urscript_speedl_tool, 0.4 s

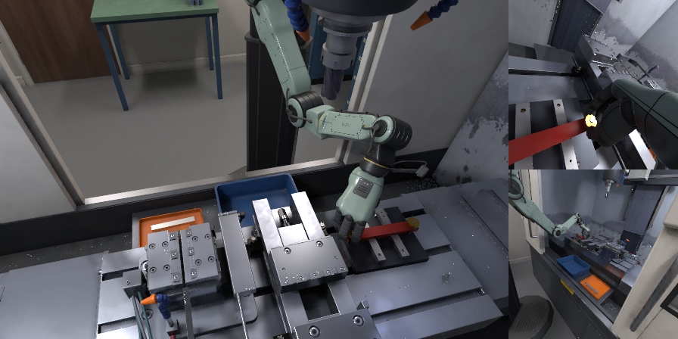R 264 712 463, 0 100 0, -58 0 -81, 17, tips 13 38 148, 33 74 150, 7 73 149, -13 52 68. Base. Camera 1730, 1 73 69, 100 -2 0

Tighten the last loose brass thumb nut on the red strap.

speedl(in_tool([0.000, -0.002, 0.000, 0.00, -0.01, 0.29]), a=5)
rq_move(254)
set_thumb([0.004, 0.001, -0.003])
set_index([-0.001, -0.004, -0.004])
set_middle([0.001, 0.005, 0.002])
set_ring([0.000, 0.000, 0.000])
set_base([0.000, 0.000, -0.003])
